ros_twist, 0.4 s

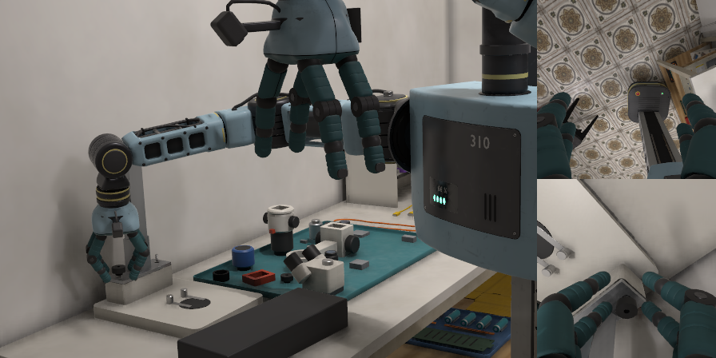R 430 -597 88, -3 -14 -99, 97 -26 0, 32, tips 19 -24 132, 19 24 131, -19 25 131, -19 -24 131. L 495 237 430, 0 0 -100, 0 -100 0, 112, tips 19 66 131, 19 -66 131, -19 -66 131, -19 66 131. Base. Camera 887 901 567, -45 -87 -20, -88 47 -5

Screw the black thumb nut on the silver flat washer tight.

right_twist: {linear: {x: 0.006, y: 0.000, z: -0.001}, angular: {x: 0.03, y: 0.00, z: -0.28}}
right_gripper: {position: 0.015}
right_thumb: {thumb_x: -0.002, thumb_y: 0.023, thumb_z: -0.002}
right_index: {index_x: 0.000, index_y: -0.024, index_z: -0.001}
right_middle: {middle_x: 0.000, middle_y: -0.013, middle_z: 0.001}
right_ring: {ring_x: 0.000, ring_y: 0.021, ring_z: -0.001}
left_twist: {linear: {x: 0.000, y: 0.000, z: 0.000}, angular: {x: 0.00, y: 0.00, z: 0.00}}
left_gripper: {position: 0.112}
left_thumb: {thumb_x: 0.000, thumb_y: 0.000, thumb_z: 0.000}
left_index: {index_x: 0.000, index_y: 0.000, index_z: 0.000}
left_middle: {middle_x: 0.000, middle_y: 0.000, middle_z: 0.000}
left_ring: {ring_x: 0.000, ring_y: 0.000, ring_z: 0.000}
cmd_vel: {linear: {x: 0.000, y: 0.000}, angular: {z: 0.000}}
